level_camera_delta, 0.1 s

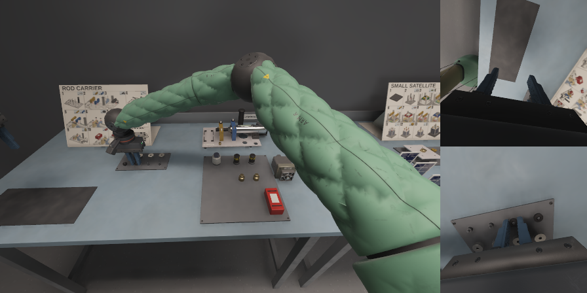R -367 521 550, 0 100 0, -100 0 -5, 17. L -630 324 378, 0 100 0, -6 0 100, 62. Base. Head 0 38. Camera 539, 0 62 79, 100 -1 0

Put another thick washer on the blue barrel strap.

R500490500500500500483 L500500500 B500500500
